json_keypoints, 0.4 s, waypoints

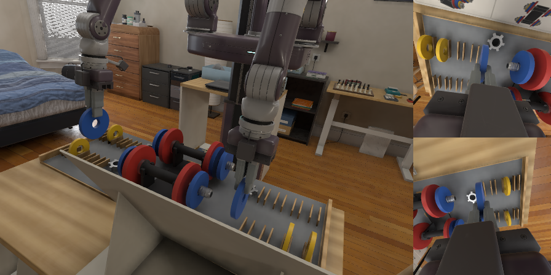R 534 -248 195, 10 -1 -99, -1 -100 1, 12. L 534 216 137, 8 1 -100, 0 -100 -1, 12. Base. Camera 979 330 455, -81 -39 -43, -47 88 9
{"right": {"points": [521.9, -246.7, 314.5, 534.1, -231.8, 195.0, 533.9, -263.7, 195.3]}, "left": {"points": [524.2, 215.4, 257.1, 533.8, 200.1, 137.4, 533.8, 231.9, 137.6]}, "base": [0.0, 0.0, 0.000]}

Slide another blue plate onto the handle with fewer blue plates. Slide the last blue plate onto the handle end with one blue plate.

{"right": {"points": [525.6, -177.4, 256.1, 534.6, -167.5, 136.4, 534.5, -187.5, 136.4]}, "left": {"points": [525.0, 167.3, 240.8, 533.8, 157.0, 121.2, 533.8, 177.0, 121.1]}, "base": [0.1, -0.2, 0.000]}
